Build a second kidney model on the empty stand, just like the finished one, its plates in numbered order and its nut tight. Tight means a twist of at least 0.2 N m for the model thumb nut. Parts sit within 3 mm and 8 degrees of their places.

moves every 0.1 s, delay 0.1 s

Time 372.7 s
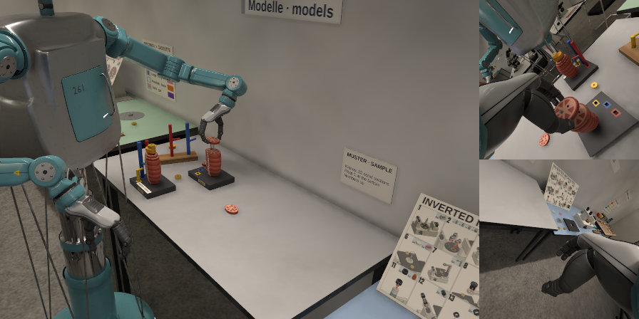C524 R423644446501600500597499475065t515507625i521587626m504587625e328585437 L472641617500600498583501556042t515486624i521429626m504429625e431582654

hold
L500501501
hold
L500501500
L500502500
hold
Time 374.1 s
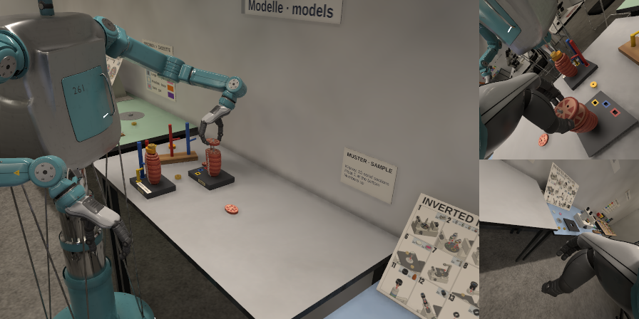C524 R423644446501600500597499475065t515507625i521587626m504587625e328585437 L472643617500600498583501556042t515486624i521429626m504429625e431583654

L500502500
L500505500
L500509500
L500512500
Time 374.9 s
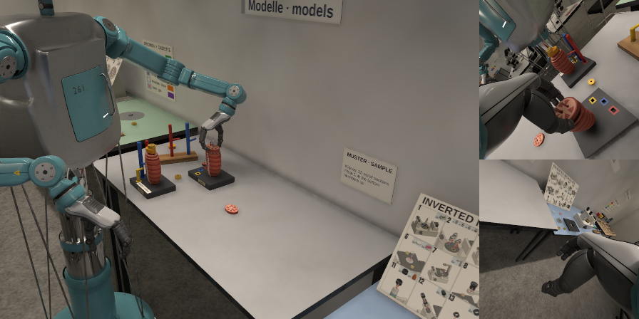C524 R423644446501600500597499475065t515507625i521587626m504587625e328585437 L472650617500600498583501556042t515486624i521429626m504429625e431585652

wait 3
Lt500493499i500505499m500503499
Lt501500500i500501500m500501500
Lt500501500i500499500m500499500
Lt500501500i500498500m500498500
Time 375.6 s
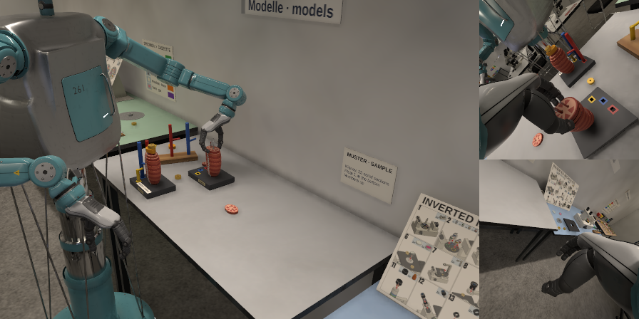C524 R423644446501600500597499475065t515507625i521587626m504587625e328585437 L472651617500600498583501556046t515488624i521427626m504428626e431586651

Lt500501500i500497500m500497500
Lt500502500i500497500m500497500
Lt500507500i500489500m500489500
Lt500504500
Lt500501500
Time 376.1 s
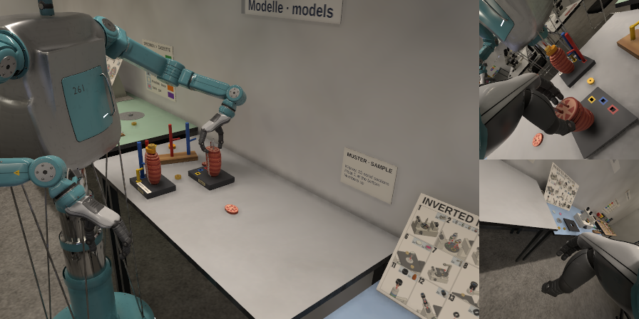C524 R423644446501600500597499475065t515507625i521587626m504587625e328585437 L472651617500600498583501556057t515492624i521420626m504421626e431586651

Lt500498500
hold
hold
L500497500t500499500
L500491500
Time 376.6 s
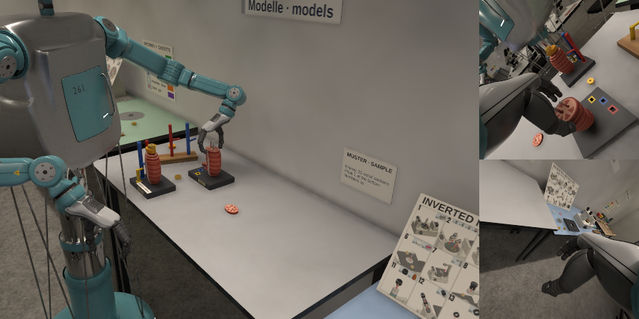C524 R423644446501600500597499475065t515507625i521587626m504587625e328585437 L472651617500600498583501556061t515491624i522415626m504416625e431586651

L501483500
L501476500501501500500
L500472499
L500472500501500500500
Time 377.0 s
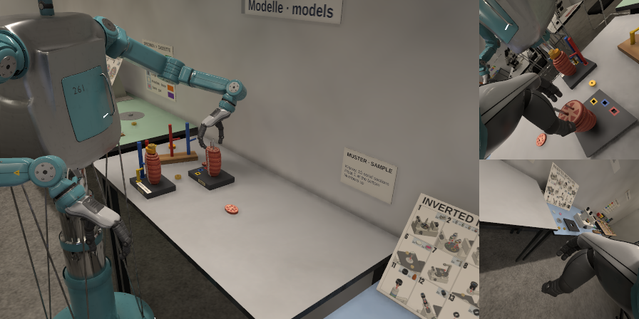C524 R423644446501600500597499475065t515507625i521587626m504587625e328585437 L472643617500600499583500555060t515491624i522415626m504416625e431583654

L500477500
L500483501
L500490500500500500500
L500496500
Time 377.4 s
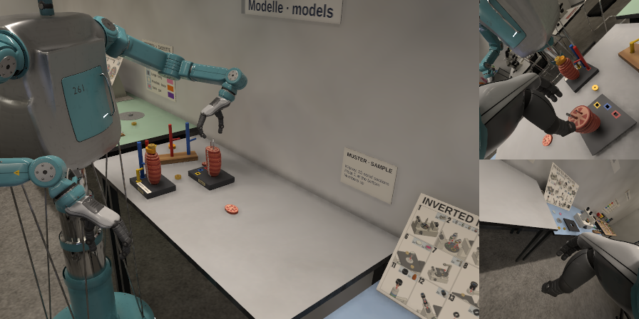C524 R423644446501600500597499475065t515507625i521587626m504587625e328585437 L472634617500600500583500556060t515491624i522415626m504416625e431580656

hold
L500500500
hold
L500500498500498500500
L501500497500495500500
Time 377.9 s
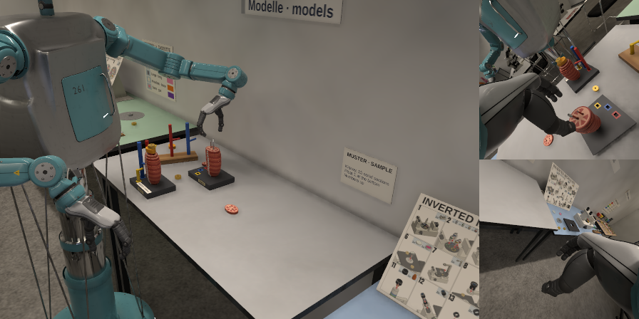C524 R423644446501600500597499475065t515507625i521587626m504587625e328585437 L472633617500600500583500556060t515491624i522415626m504416625e431580656

L502500495500492500500i500501500
L503500492500489500500
L504500490500485500500t500499500
L505500488500483500500e497500504
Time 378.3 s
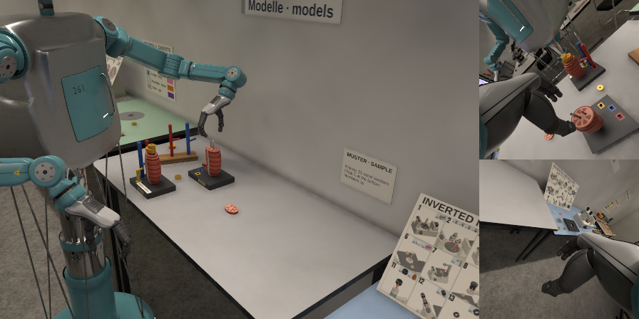C524 R423644446501600500597499475065t515507625i521587626m504587625e328585437 L473633614500600500575500567060t515491624i521416626m504416625e431581657

L506500487500482500500
L506499487499481500500
L505499487499481500500t500499500i500501500m500501500
L505499487500481500500
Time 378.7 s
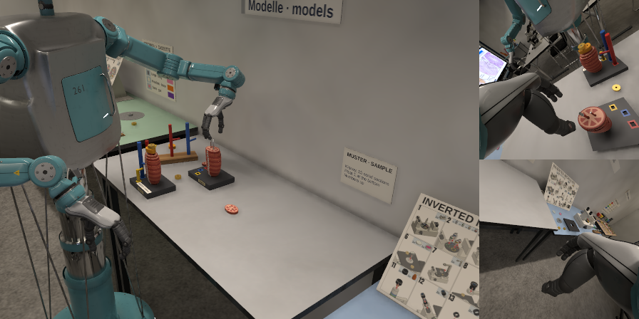C524 R423644446501600500597499475065t515507625i521587626m504587625e328585437 L475633609500600500554500584059t515490624i521416626m504416625e429582658

L506499487500481500500t500497500
L506499487500481500500t500499500
L506500487499482499500
L506500487499482499500
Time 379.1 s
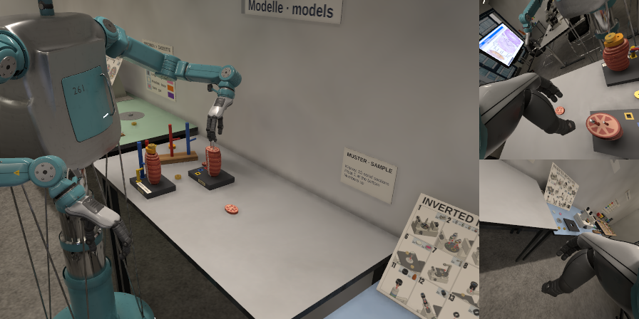C524 R423644446501600500597499475065t515507625i521587626m504587625e328585437 L478632603500600500529500596057t515489624i521417626m504417626e427583660

L505500487500481500500i500501500
L505499487500481500500
L505499488499481500500m500501500
L505499488499481499500
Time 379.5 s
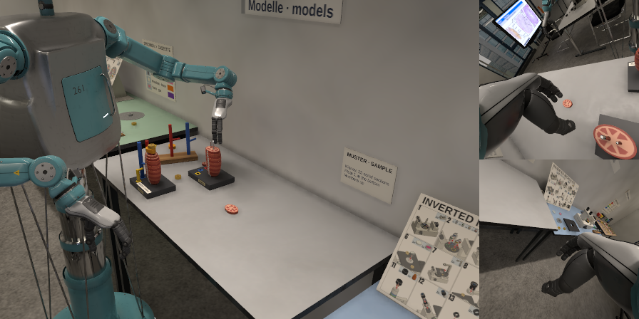C524 R423644446501600500597499475065t515507625i521587626m504587625e328585437 L480632598500600500501500600056t515489624i521418626m504417626e424584661

L505500487500481499500
L505502487500482500500
L505504487500482500500
L504506487500481500500
